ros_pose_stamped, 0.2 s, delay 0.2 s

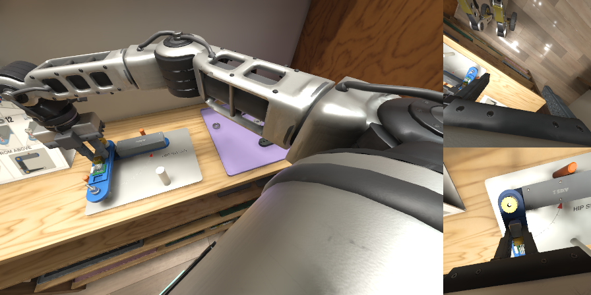R 527 31 85, 0 0 -100, -38 -93 0, 21. L 300 310 353, 0 0 -100, 0 100 0, 110. Base. Head -42 50. Camera 97 -52 431, 48 -43 -77, -67 -74 0
right_pose: {position: {x: 0.5268, y: 0.0311, z: 0.0847}, orientation: {x: 0.981, y: -0.192, z: 0.000, w: 0.000}}
right_gripper: {position: 0.0214}
left_pose: {position: {x: 0.2998, y: 0.3099, z: 0.3534}, orientation: {x: -0.001, y: 1.000, z: 0.000, w: 0.000}}
left_gripper: {position: 0.1100}
base: {forward: 0.0000, left: 0.0000, turn_left: 0.000}
head: {pan: -0.734, tilt: 0.873}

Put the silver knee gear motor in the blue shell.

right_pose: {position: {x: 0.5269, y: 0.0312, z: 0.0754}, orientation: {x: 0.981, y: -0.192, z: 0.001, w: 0.000}}
right_gripper: {position: 0.0000}
head: {pan: -0.733, tilt: 0.872}
